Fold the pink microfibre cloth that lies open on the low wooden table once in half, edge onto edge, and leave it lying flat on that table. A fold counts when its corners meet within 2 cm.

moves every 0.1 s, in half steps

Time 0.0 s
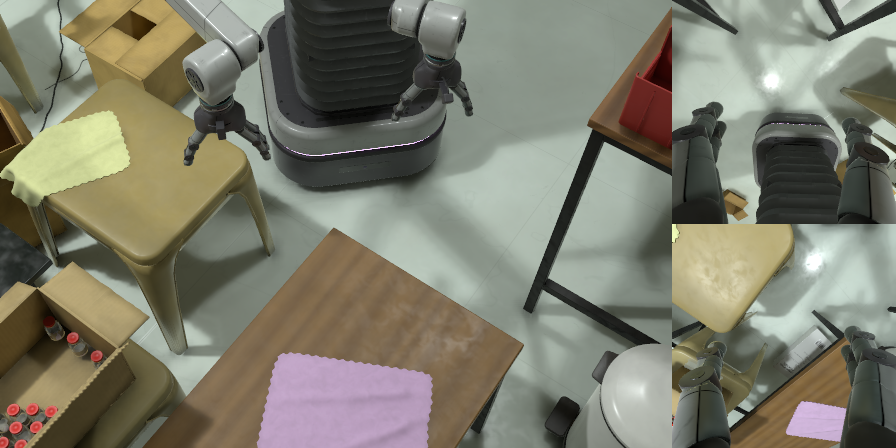C558 R447826492500600500599500514126t500425646i512574647m488574647e401745574 L549836526500600500401500485126t500575645i512426647m488426647e567772620

R502496502 L502498502t500499500i500501500m500501500
R510488489496502499500t500506500i500494500m500494500 L501486492498508500500t500494500i500506500m500506500
R523474469488504498500t500512500i500489500m500489500 L502470476498522502500t500488500i500512500m500512500
R538460445481508495500i500489500m500489500 L503452456496538501500t500488500i500512500m500512500
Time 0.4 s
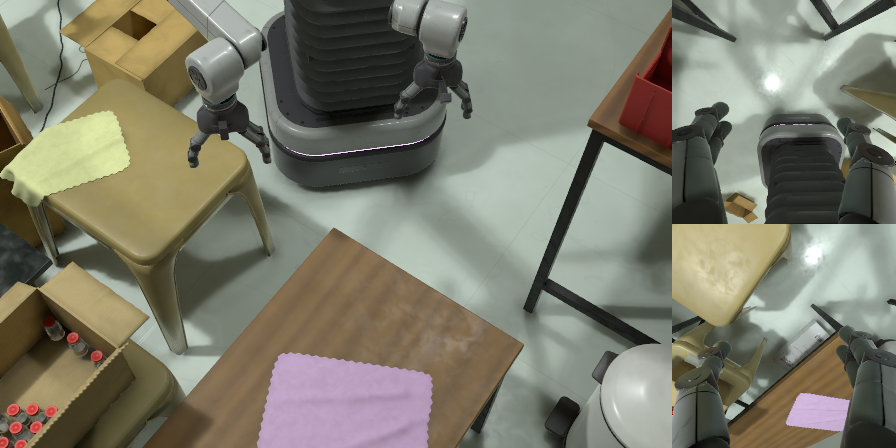C558 R450823487501600495599499512115t500433646i512566647m488566647e402745573 L549833523500600499400500496115t500567646i512435647m488435647e568771618

R551450427475510494500t500510499i500490499m500490499 L506440442493548503500t500490500i500511500m500511500
R556446418473510493500t500507500i500489500m500489500 L505434434493554503500t500493500i500511500m500511500
R561446415471510493500t500506500i500489500m500489500 L504432428493558503500t500495500i500511500m500511500
R559450415471512493500t500505500i500488500m500488500 L504434428494558501500t500495500i500511500m500511500
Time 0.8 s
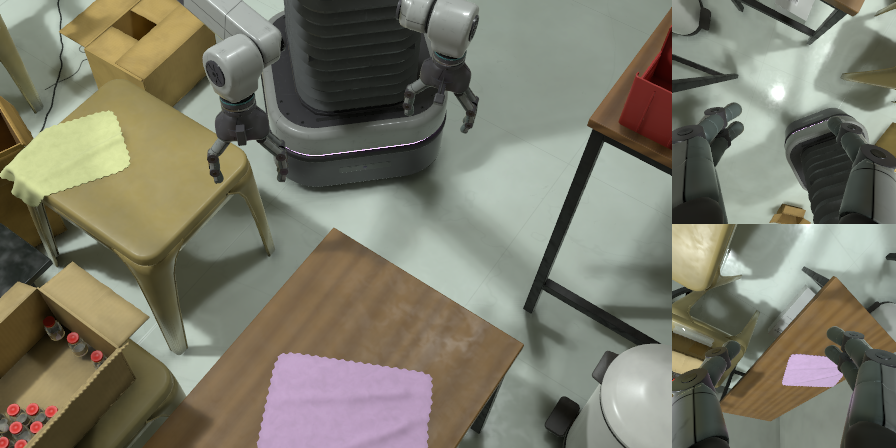C558 R462813469505597475600496505094t500442646i512553647m488553647e409745567 L549820508497600495407499536093t500558646i512448647m488448647e573768606

R561452413471512493500t500506500i500489500m500489500 L504436426493556503500t500494500i500511500m500511500
R559456415471510493500t500507500i500489500m500489500 L504442426495554503500t500493500i500511500m500511500
R562458411471510493500t500508500i500488500m500488500 L505442424493556503500t500492500i500511500m500511500e524452419
R562460409469512493500t500509500i500488500m500488500 L505444420493558503500t500491500i500512500m500512500
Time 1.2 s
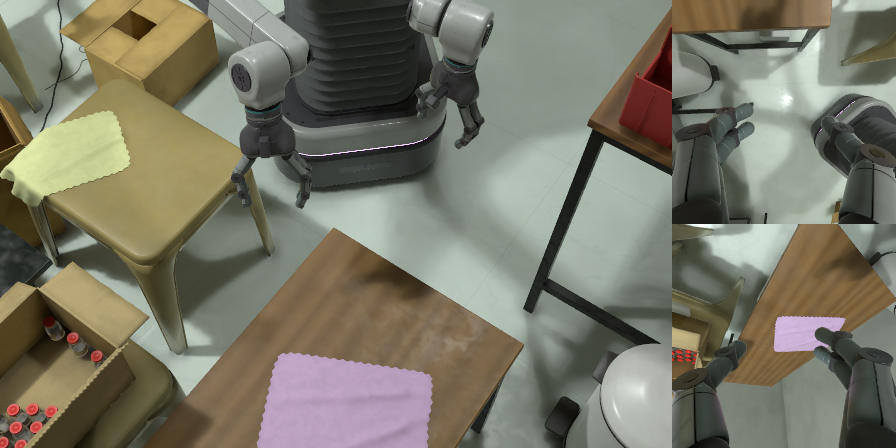C558 R473805452507591458600492499076t500449646i512542647m488542647e422745560 L550809494494600493425500566076t500551646i512458647m488458647e578760590

R564464411471512493500t500509500i500488500m500488500 L505450420493556503500t500491500i500512500m500512500
R563470413470512495500t500509500i500488500m500488500 L504454417493556503500t500491500i500512500m500512500
R561472415470510495500t500508500i500489500m500489500 L503460419493554503500t500492500i500511500m500511500
R551480425475508494500t500511500i500494500m500494500 L504468430493546503500t500490500i500506500m500506500
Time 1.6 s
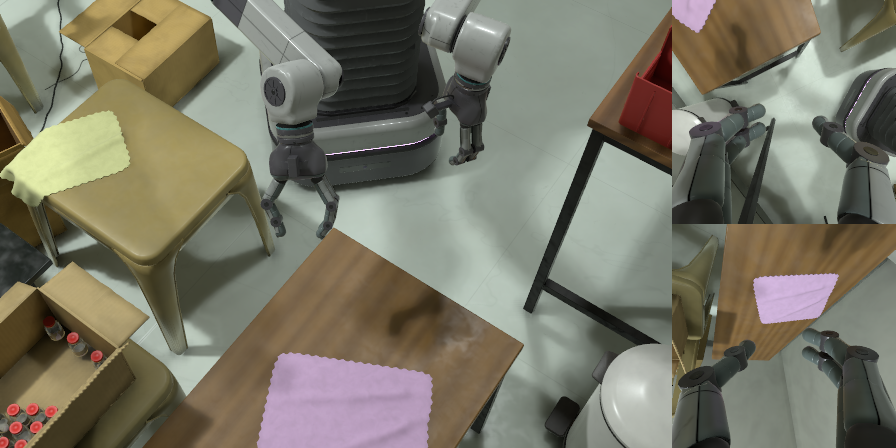C558 R488798430507579439599486493050t500460646i512527647m488527647e438742553 L551800474488599493461502592049t500540646i512473647m488473647e579747574

R545482437479508494500t500512500i500496500m500496500 L504472438493540503500t500488500i500504500m500504500
R529488460484506497500t500512500 L504482462496526501500t500488500
R513492486t500503499i500496499m500496499 L502488486t500497499i500504499m500504499
Rt500510497i500491497m500491497 Lt500490497i500509498m500509498
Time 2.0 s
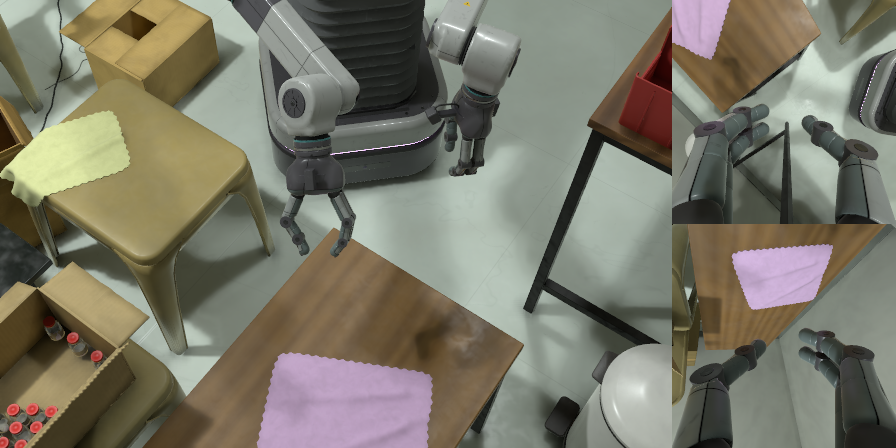C558 R493797422506573432598483491036t500471646i512524647m488524647e450738549 L551797467486599493476503597036t500529646i512476647m488476647e577736566

Rt500502500i500499500m500499500 L499496504t500497499i500501499m500501499
Rt500508498i500496499m500496499 Lt500491498i500504499m500504499
Rt500500501i500505501m500505501 Lt500500501i500495501m500495501
hold
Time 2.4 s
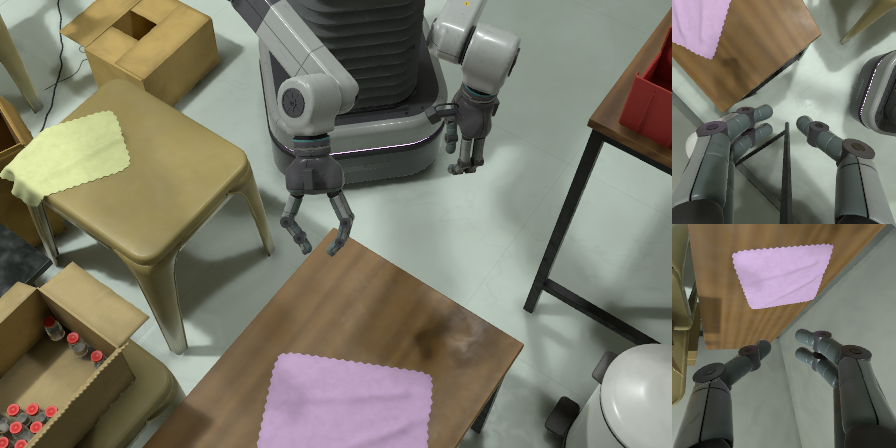C558 R493797422507573432598483491027t500477644i512521646m488521646e450739549 L551797467487599493476504597027t500523644i512479646m488479646e577736566

Ri500504501m500504501 L501496504i500496501m500496501
R501494506 L501494506
L501494506
hold
